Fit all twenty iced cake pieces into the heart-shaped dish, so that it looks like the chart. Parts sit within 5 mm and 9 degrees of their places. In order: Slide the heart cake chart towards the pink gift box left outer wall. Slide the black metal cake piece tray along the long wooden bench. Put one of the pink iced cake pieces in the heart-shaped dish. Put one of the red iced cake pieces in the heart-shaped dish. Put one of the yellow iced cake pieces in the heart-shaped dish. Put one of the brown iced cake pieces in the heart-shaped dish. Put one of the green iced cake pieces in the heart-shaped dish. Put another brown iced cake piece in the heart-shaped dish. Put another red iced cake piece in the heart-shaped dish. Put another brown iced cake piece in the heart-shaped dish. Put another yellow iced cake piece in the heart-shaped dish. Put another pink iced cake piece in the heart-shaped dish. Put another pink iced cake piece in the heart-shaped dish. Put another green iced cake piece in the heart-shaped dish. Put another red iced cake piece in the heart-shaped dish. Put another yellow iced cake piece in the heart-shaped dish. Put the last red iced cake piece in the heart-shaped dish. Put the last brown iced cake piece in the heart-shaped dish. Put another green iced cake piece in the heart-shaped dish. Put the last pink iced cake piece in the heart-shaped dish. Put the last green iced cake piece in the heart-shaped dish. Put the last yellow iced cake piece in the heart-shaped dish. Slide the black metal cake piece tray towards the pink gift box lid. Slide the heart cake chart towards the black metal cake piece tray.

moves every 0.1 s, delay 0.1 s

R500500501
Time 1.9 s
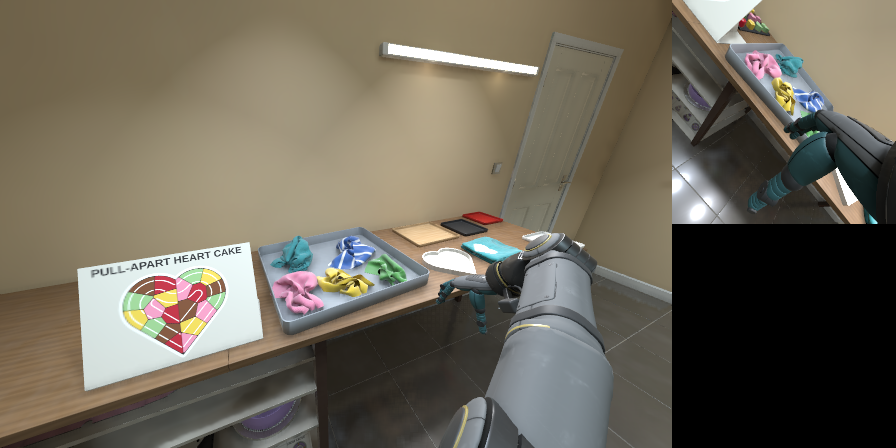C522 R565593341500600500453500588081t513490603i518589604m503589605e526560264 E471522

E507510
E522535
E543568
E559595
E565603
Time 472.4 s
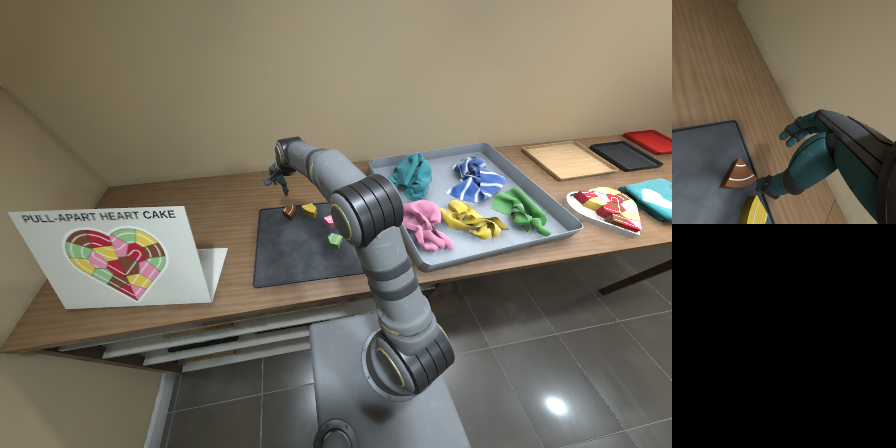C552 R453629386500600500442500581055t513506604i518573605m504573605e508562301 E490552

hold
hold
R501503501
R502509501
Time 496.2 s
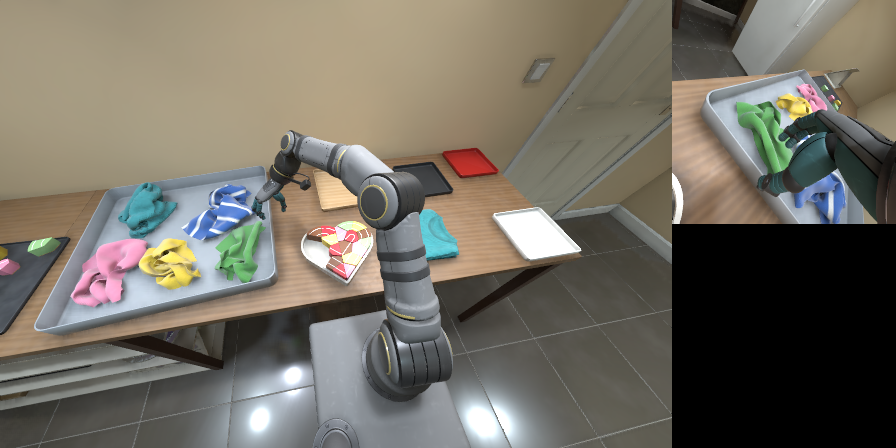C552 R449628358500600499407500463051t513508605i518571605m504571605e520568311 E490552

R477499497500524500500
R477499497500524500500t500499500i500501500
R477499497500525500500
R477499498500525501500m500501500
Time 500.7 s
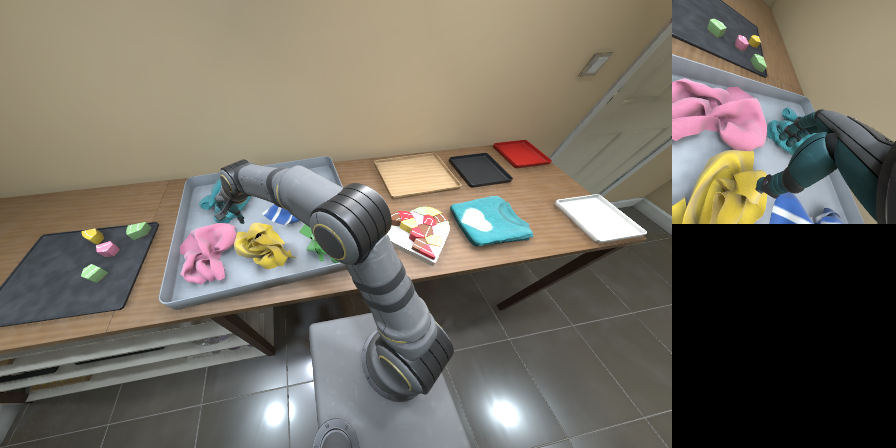C552 R421628355500600499419500558054t513506605i518573606m504573605e506560294 E490552

B495579499
B495579499
B495578500
B495577500
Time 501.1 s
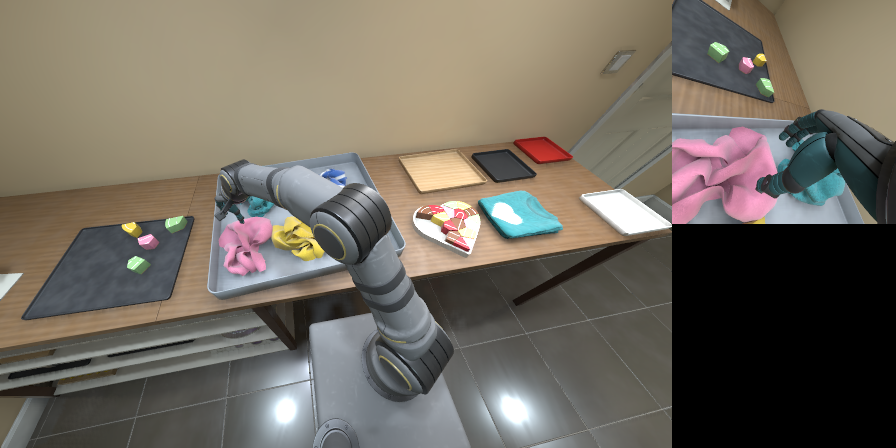C552 R422628355500600499419500558054t513506605i518573606m504573605e506560294 E490552

B495575500
B495573499
B495570500
B496567500
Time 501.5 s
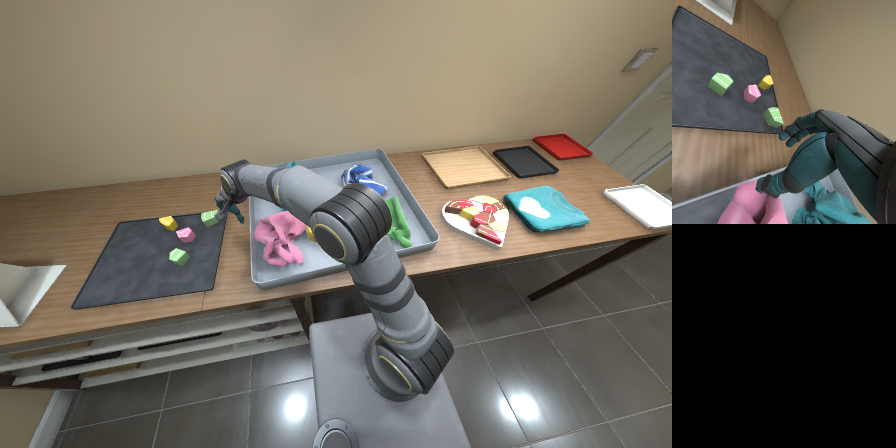C552 R422628355500600499419500558054t513506605i518573606m504573605e506560294 E490552

B496564500
B496560499
B496555499
B497550500
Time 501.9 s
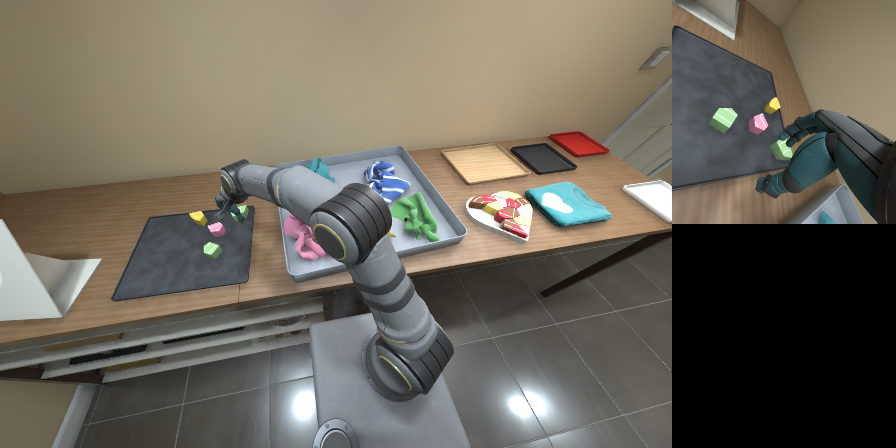C552 R422628355500600499419500558054t513506605i518573606m504573605e505560294 E490552

B498544500
B498539500
B498533500
B498527500
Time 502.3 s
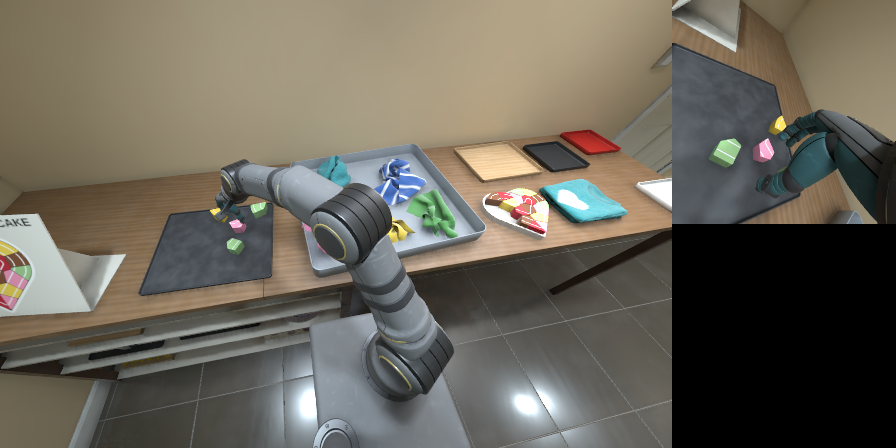C552 R422628355500600499419500558054t513506605i518573606m504573605e504560293 E490552

B498521500
B499515500
B500508500
hold
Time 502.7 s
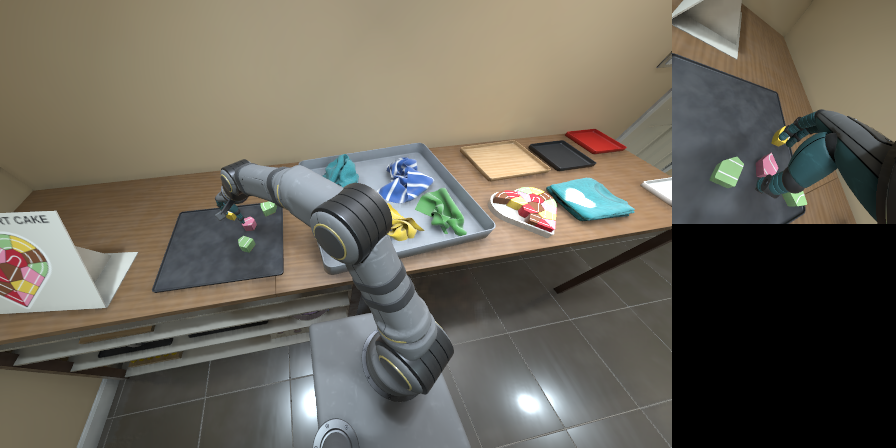C552 R422628355500600499419500558054t513506605i518573606m504573605e503560293 E490552

hold
hold
hold
R500504500
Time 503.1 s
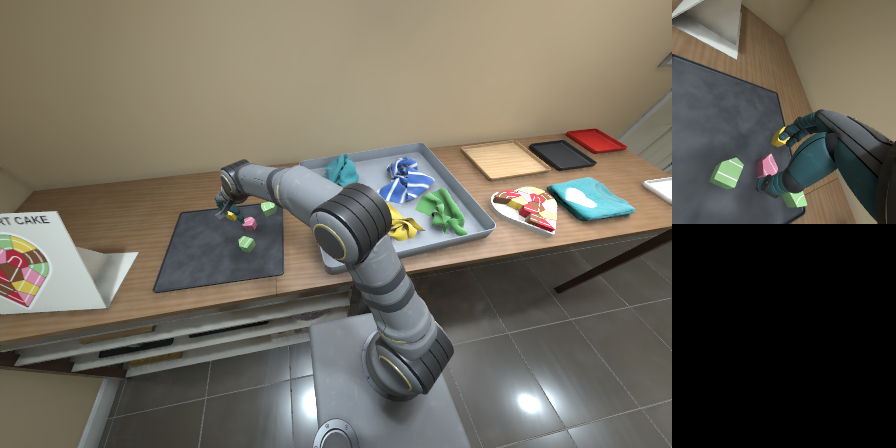C552 R421628355500600499419500558054t513506605i518573606m504573605e502560293 E490552

R500509499
R499519498
R498529496
R498540496
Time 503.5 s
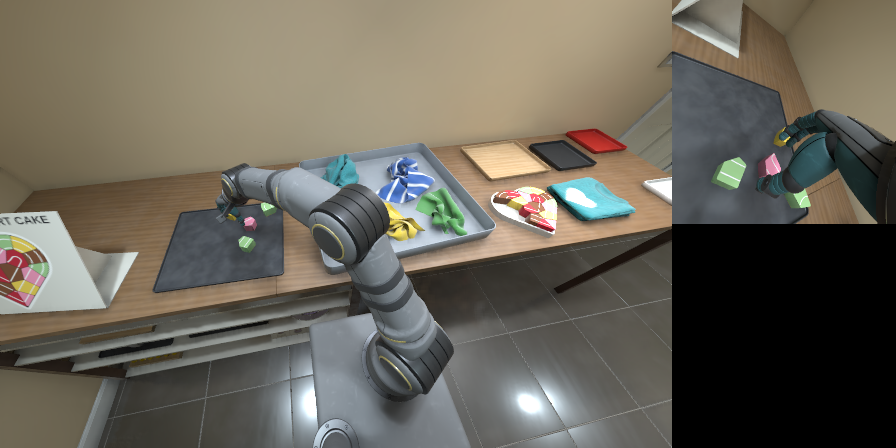C552 R421632354500600499419500558054t513506605i518573606m504573605e501561293 E490552

R498546496500499500500
R499547497
R500543499
R501534500
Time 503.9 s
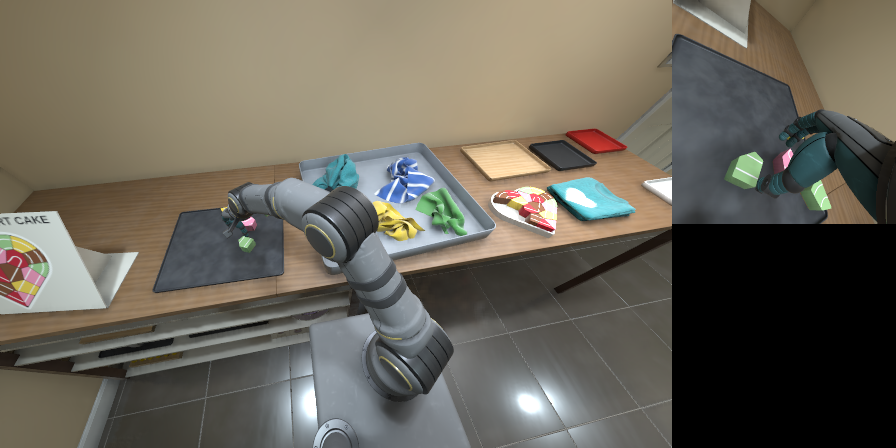C552 R420645353500600499418500558054t513506605i518573606m504573605e499564296 E490552

R501524500
R501513500
R501506500
hold
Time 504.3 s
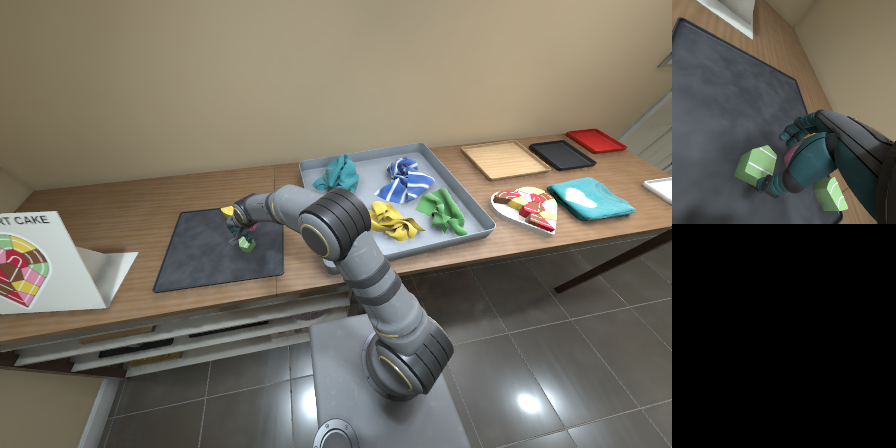C552 R420653353500600499418500558054t513506605i518573606m504573605e497567298 E490552

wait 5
R500499500
hold
hold
hold
